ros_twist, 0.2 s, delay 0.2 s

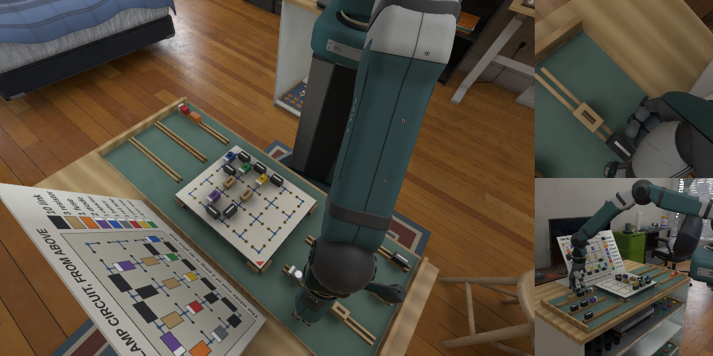R 626 147 56, -59 13 -80, 78 -17 -60, 22, tips 15 35 124, 23 71 100, 5 74 105. Base. Camera 785 68 599, -53 -20 -83, -43 90 5

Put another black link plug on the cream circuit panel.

twist: {linear: {x: -0.004, y: -0.001, z: -0.026}, angular: {x: 0.00, y: 0.00, z: 0.00}}
gripper: {position: 0.022}
thumb: {thumb_x: 0.000, thumb_y: 0.000, thumb_z: 0.000}
index: {index_x: 0.000, index_y: 0.000, index_z: 0.000}
middle: {middle_x: 0.000, middle_y: 0.000, middle_z: 0.000}
cmd_vel: {linear: {x: 0.000, y: 0.000}, angular: {z: 0.00}}
